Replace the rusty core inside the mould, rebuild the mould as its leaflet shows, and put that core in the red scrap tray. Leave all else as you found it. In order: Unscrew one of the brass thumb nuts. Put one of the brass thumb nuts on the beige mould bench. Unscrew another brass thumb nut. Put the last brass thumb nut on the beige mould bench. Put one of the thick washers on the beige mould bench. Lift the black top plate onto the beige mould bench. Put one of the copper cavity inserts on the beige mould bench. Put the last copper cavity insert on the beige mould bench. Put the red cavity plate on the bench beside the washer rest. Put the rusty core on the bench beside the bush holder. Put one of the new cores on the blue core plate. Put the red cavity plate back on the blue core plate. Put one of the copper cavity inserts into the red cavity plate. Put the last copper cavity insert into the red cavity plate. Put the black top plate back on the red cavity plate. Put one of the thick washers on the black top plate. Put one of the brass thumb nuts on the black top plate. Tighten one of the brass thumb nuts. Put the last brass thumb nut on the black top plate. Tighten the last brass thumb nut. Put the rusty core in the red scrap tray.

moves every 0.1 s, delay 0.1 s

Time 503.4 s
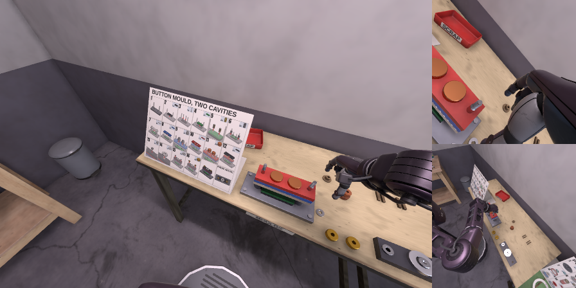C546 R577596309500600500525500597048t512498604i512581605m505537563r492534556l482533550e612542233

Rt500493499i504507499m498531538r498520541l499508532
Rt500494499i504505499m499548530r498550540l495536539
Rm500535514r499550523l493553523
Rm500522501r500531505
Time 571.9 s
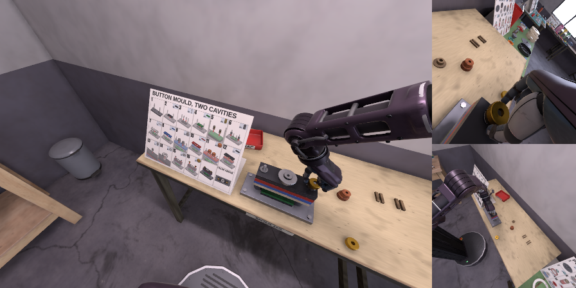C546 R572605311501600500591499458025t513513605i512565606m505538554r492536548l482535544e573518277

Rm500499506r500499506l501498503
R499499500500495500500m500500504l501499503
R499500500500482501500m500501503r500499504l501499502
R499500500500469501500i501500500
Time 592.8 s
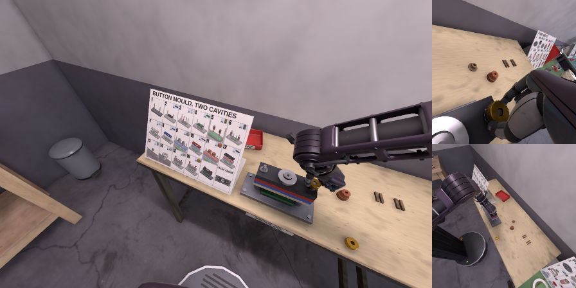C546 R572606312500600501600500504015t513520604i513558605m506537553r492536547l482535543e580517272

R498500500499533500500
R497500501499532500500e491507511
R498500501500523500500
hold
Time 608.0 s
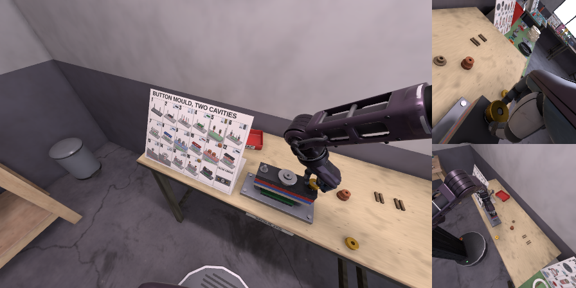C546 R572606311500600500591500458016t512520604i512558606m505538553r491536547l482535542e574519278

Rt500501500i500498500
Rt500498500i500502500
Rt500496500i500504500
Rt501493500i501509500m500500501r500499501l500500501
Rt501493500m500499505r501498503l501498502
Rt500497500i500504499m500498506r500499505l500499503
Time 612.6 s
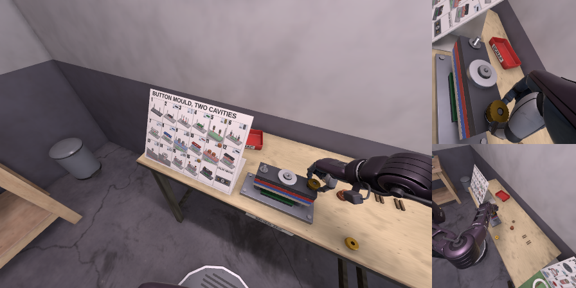C546 R571606314500600500469500595015t512520604i512558605m506537556r492534551l482533546e611541236

R498500499500521500500m500500498r500501498l500501498
R498500499500530500500
R498500500501532500500
R498500500501532500500t503513497m500501499r500501498l500501499
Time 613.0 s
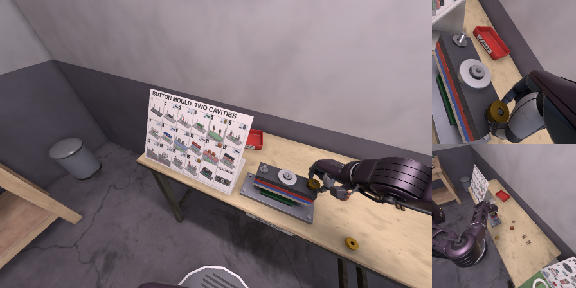C546 R571606313500600500496500600015t511520604i512558605m506537553r492535549l482534544e611542237

R498500500500532500500
R498500500500532500500
R498500500500532500500e490494525
R498500500500532499500e485483529
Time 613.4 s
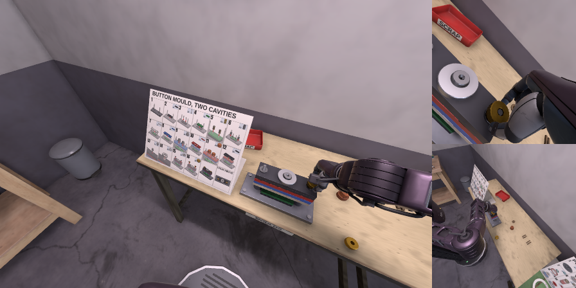C546 R572606313499600501537500593016t512520604i512558605m506538553r492536547l482535543e610543244

R497500500499531499500e479473533
R497500500499532499500e474468534
R497501499499532500500e470466533
R498501499500532500500e466467531
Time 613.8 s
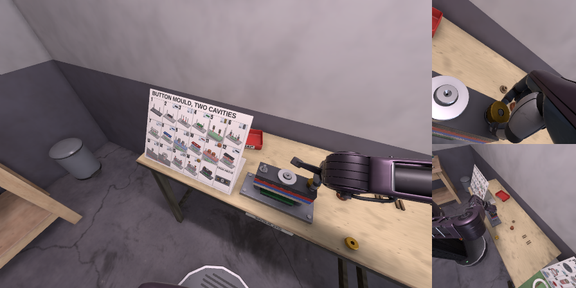C546 R572606313500600501572500570016t511520604i512558605m506538553r492536547l482535543e603534255

R498500499499532500500e463468529
R498500499499532500500e460470528
R497500499499532500500e458473525
R497500500500532500500e461479522
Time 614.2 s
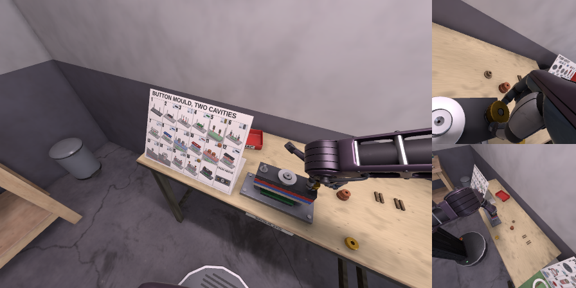C546 R572606312500600500594500534016t512520604i512558605m506538553r492536547l482535543e590522266

R498500500500532500500e464485520
R498500500500533500500e472493517
R498500500499533500500
R498500501499532500500
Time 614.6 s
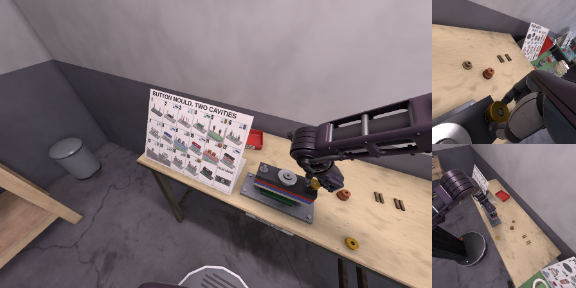C546 R572606312500600501600500492016t512520604i512558605m506538553r492536547l482535543e577516274

R498500501500531500500
R498500501500522500500
hold
hold
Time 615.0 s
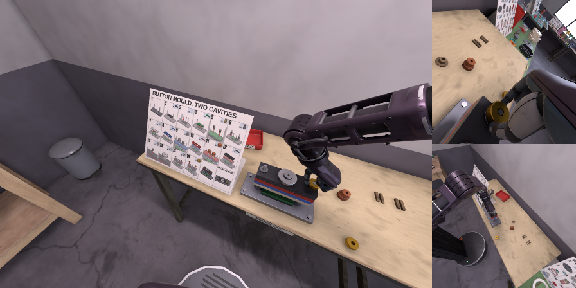C546 R572606311501600500591499459016t511520604i512558605m506538553r492536547l482535543e574519278

R498500500
R498500500500500500500
hold
hold
Rt502509498i501490498
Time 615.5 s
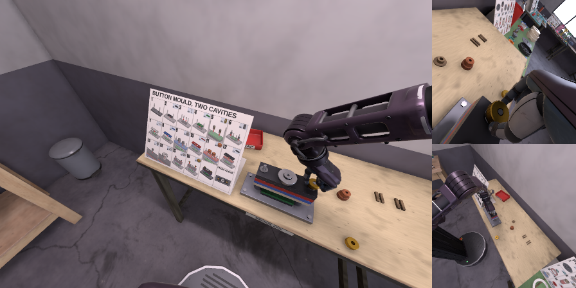C546 R571606311500600500591500458016t512520604i512558606m506538553r492536547l482535543e574519278

Rt500501500i500498500
Rt500498500i500502500
Rt500496500i500503500
Rt500492500i500508500m500500501r500500501l500500501
R499500500t501494500i501508499m500499505r500498503l501498502
Rt501497500i501504499m500498506r500499505l500499504
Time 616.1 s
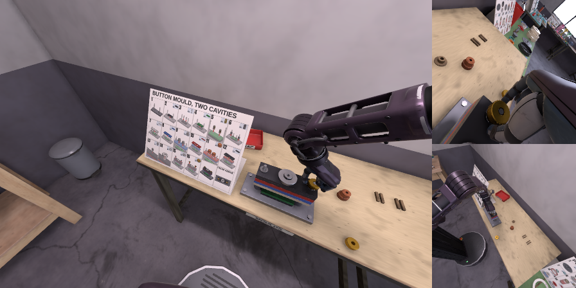C546 R571606311500600500591500458025t512514604i512565606m505538553r492535548l482535543e574519278

Rm500499506r500499503l500499503
R499500500500495500500i500499500m500500505r500500502
R499499500500482500500r500500502l500500503
R499499499500469500500e503489491
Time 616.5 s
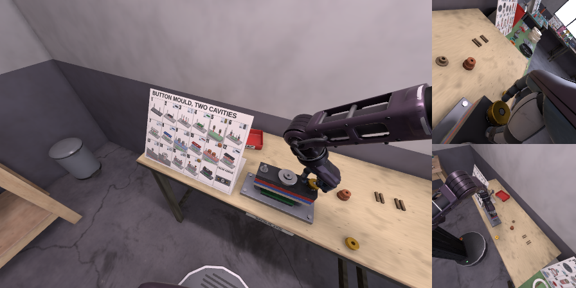C546 R572606312500600500593500462027t512512604i513567605m506536561r492534552l482533547e574519278

R498499499500463500500r500500502
R498499499500461500500r500500502l500500501
R499499500500461500500
R499499499500462500500r500500501l501500501
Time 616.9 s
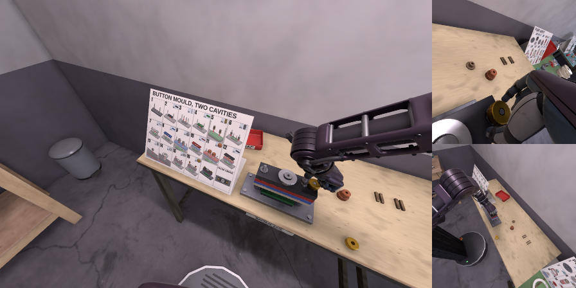C546 R572606312500600500599500510027t513512604i513566605m505536562r492534554l482533549e576515274

R499500499500462500500r500500501e530506477
R498500499500461500500e543518472
R499500500501462500500e549528467
R500499500501462501500e547531464
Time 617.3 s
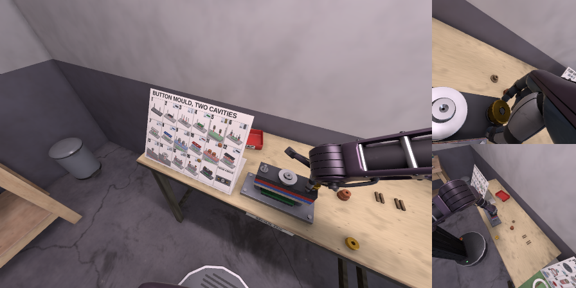C546 R572606312500600500582500558027t513512604i513566605m505536562r492534555l483533550e587517265

R500500500500462501500e543534461
R499499500500461500500e537534460
R499500500501461500500e531535460
R500500500501461500500e525533462
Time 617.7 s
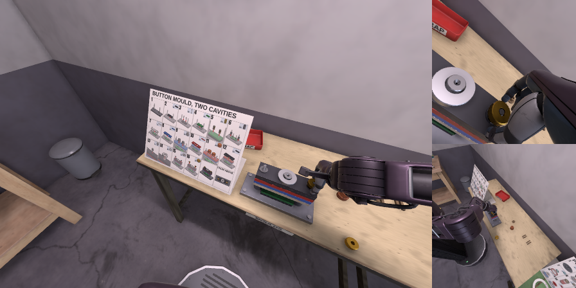C546 R571606313500600500543500590027t513512604i513566605m505536562r492534555l483533550e603529251

R500500500500462500500e520530467
R499500500500461500500e514522474
R499500500500461500500
R500500501500466500500
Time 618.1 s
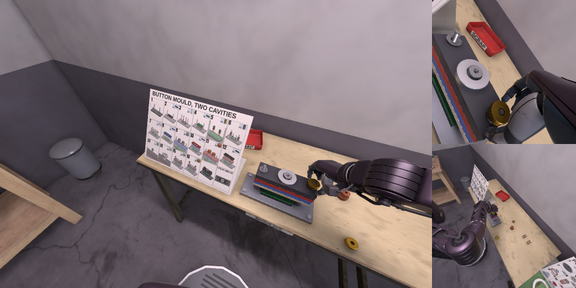C546 R571607313500600500493500600027t513512604i513566605m505536562r492534555l483533550e610540239

R500499501501480500500
hold
R499500499500499500500
Rt500505500i500495500
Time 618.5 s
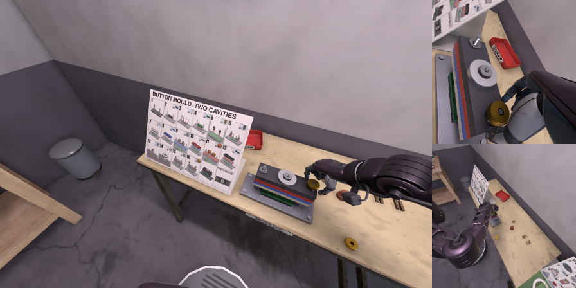C546 R571607314500600500469500595027t513512604i513566605m505536562r492534555l483533550e611540237

hold
Rt500505500i500495500
Rt500504500i500496500
Rt500503500i500496500
Rt500503500i500501500
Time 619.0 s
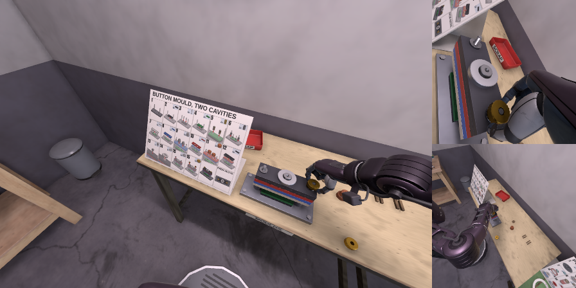C546 R571607314500600500469500595018t513518604i513561605m506536562r492534555l483533550e611540237

Rt500501500i500499500
Rt501507499i501493499m500500499r500500499l500500499
Rt501513497i501487497m500500497r500500497l500500498
Rt501514497i502486497
Rt501515496i502485496m500500497r500500498l500500498
Rm500500497r500500498l500500498
R498499500500509500500r500500498
R498499500500521500500m500500497r500500498l500500498
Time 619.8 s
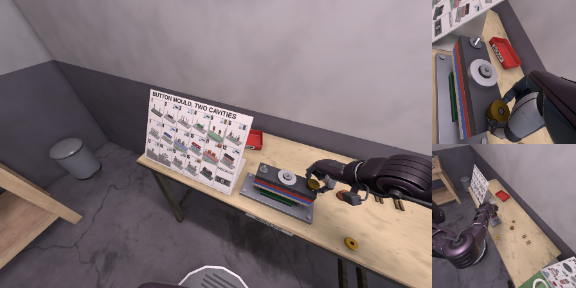C546 R571607314500600500469500595015t513520604i513559605m506536558r492534552l482533547e611540237

R498499500500529500500
R499499500500532500500m500500498r500500498l500501498
R499499500500532500500
R498499500500532500500m500501498r500501498l500501498
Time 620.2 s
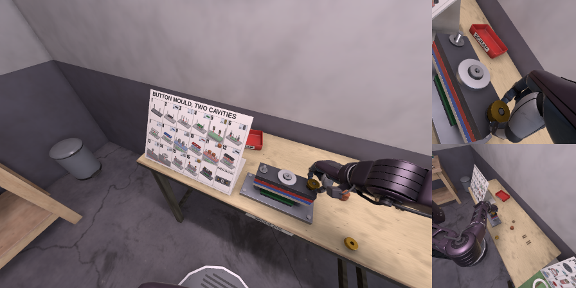C546 R571607313500600500501500600015t512520604i513559605m506536555r492534550l482534545e611542239

R498499500501532500500
R498499500501532500500e490495524
R498499500500532500500e485485528
R498499500499532500500t504514496r499501499e479475531
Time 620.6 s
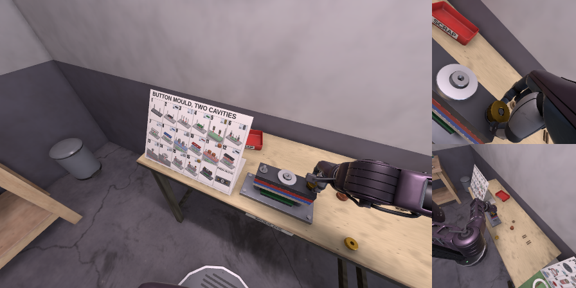C546 R572607313499600501542499591015t511520604i513559605m506537553r492535548l482535543e609542246

R498499500499532499500e474469533
R499499500499532499500e470466532
R499499500500532500500e466466531
R498499500500532500500e464468529
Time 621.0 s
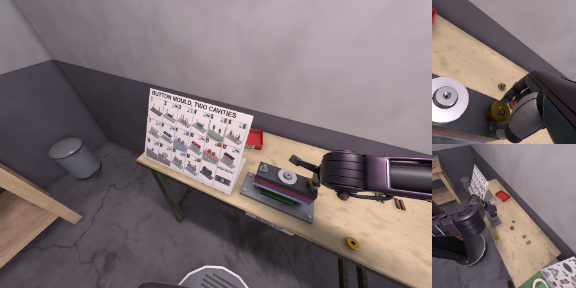C546 R572606313500600500575500566015t512520604i513559605m506537553r491536547l482535543e600531258

R498499500500533500500e460470527
R498500500499533500500e459473525
R498500499499532500500e462479522
R499499499499532500500e467486519
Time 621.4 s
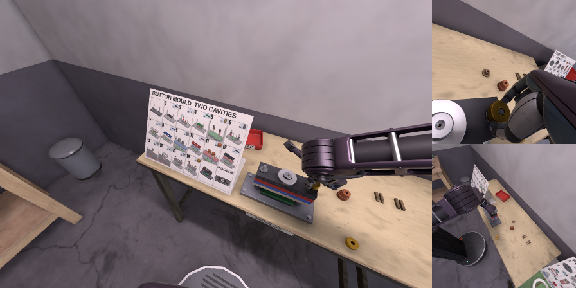C546 R572606312500600501596500529015t512520604i513558605m506537553r491536547l482535543e586520269

R499499500500532500500
R499499500500532500500
R499499499500532500500
R498499499500531500500t504515497
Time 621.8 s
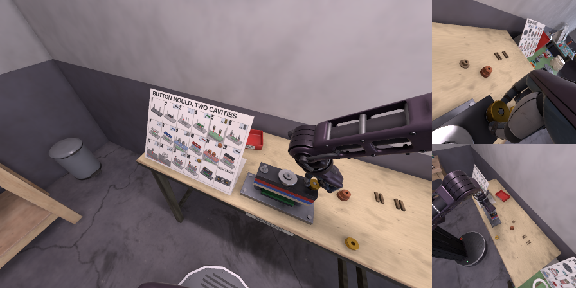C546 R572606312500600500599500487016t512520604i513558605m506537553r491536547l482535543e577518275

R498499500500523500500e494504507
hold
hold
R499499499500500500500
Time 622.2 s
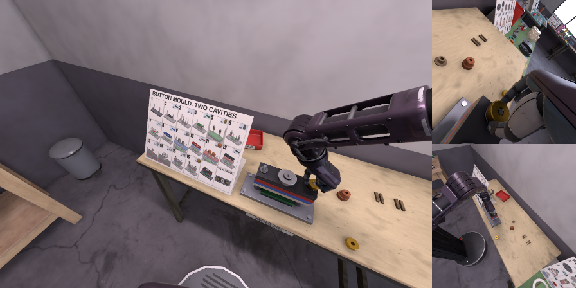C546 R571606311500600500591500458016t513520604i513558605m506537553r491536547l482535543e575520278

hold
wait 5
R499499499t501509498i500492498
Rt500502500i500499500
Rt500498500i500502500
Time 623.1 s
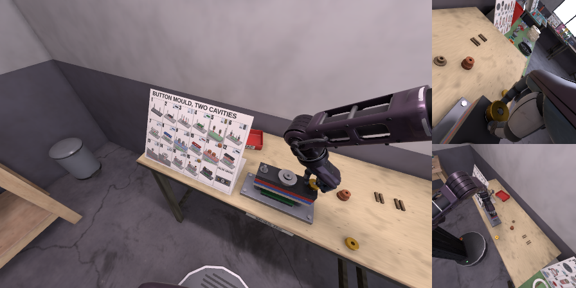C546 R571606311500600500591500458016t514520604i513558605m506537553r491536547l482535543e575520277

Rt500497500i500504500
Rt500493500i500507500m500500501r500500501l500500501
Rm500499505r500499504l500499503
Rm500500505r500499503
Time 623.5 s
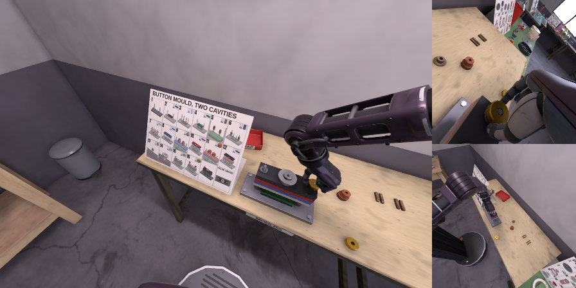C546 R572606311500600500591500458022t513515605i513563605m506537553r491536548l482535543e575520277

Rt500499500m500500505r500499505l501499504
R499500500500495500500m500500505l501499503
R499500500500482500500r500500504l500499503
R499500500500469500500r500500502
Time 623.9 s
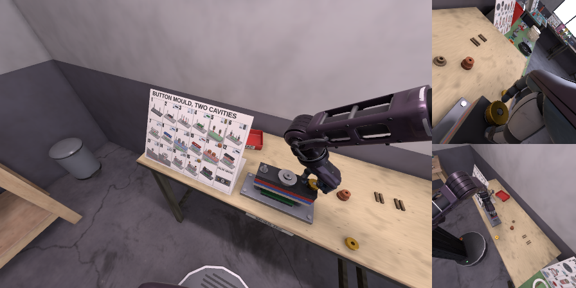C546 R572606311500600500591500459028t513512605i513566605m506537560r491534553l482533548e575519277

R499499499500462500500
R499499499500461500500m500500501
R499499500500461500500l501500501e510490484
R499499500500461500500
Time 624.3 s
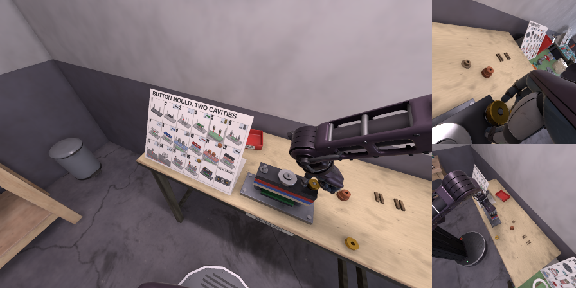C546 R572606311500600500600500503027t513512605i513566605m506537562r491534555l482532549e578517273

R499499500500461500500e525501478
R498500499500461500500e539515472
R499500500501462500500e546526468
R499500500501461500500e547531464
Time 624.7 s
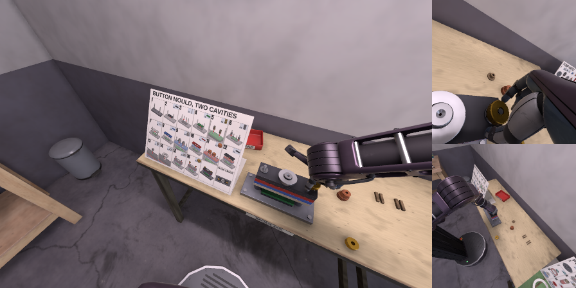C546 R572606312500600499585500552027t513512605i513566605m506537562r491534555l482532550e587517265

R499499500501462500500e543533461
R499500500500461500500e538535460
R499500500500461500500e532535460
R500499500500461500500e526532462
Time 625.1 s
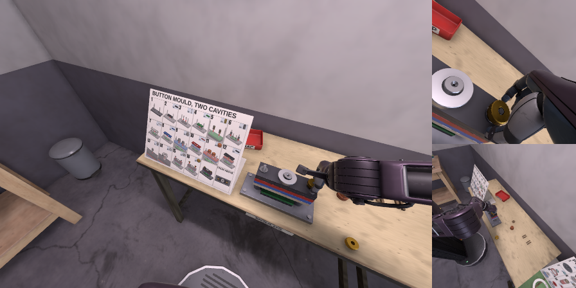C546 R571606313500600500549500587027t513512605i513566605m506537562r491534555l482532550e603529251

R500499500500462501500e519529466
R500500500500462501500e514525472
R499500500500461501500
R499499501501466500500
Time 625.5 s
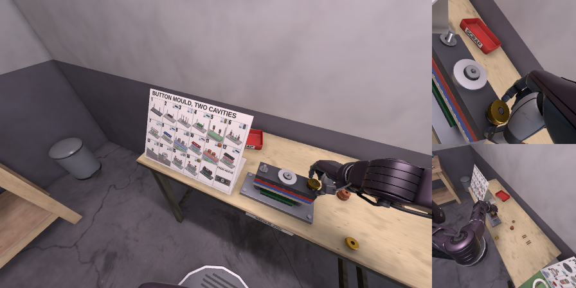C546 R571606313500600499500501600027t513512605i513566605m506537562r491534555l482532550e610539239

R499499501501480500500
R499499501
R499499500500498500500
Rt500505500i500495500
